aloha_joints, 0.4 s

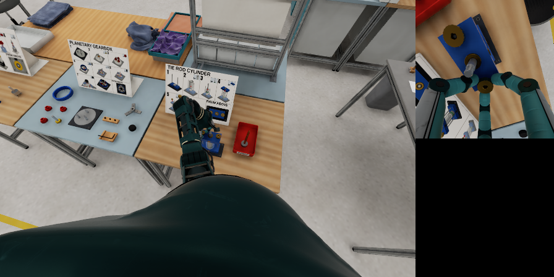R joints -25 33 59 -40 -88 -96, 551 141 956, 1 0 -100, -50 86 0, 24, tips 0 -20 151, 18 10 152, -17 10 152. Torso joints 842. Base. Camera 95 14 1720, 48 11 -87, 21 -98 0
[-0.437, 0.578, 1.038, -0.699, -1.544, -1.668, 0.16, 0.000, -0.020, 0.151, 0.018, 0.010, 0.152, -0.017, 0.010, 0.152, 0.842, 0.000, 0.000, 0.000]

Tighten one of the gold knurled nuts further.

[-0.437, 0.578, 1.038, -0.699, -1.545, -1.668, 0.28, 0.000, -0.029, 0.152, 0.026, 0.015, 0.152, -0.025, 0.015, 0.152, 0.842, 0.000, 0.000, 0.000]
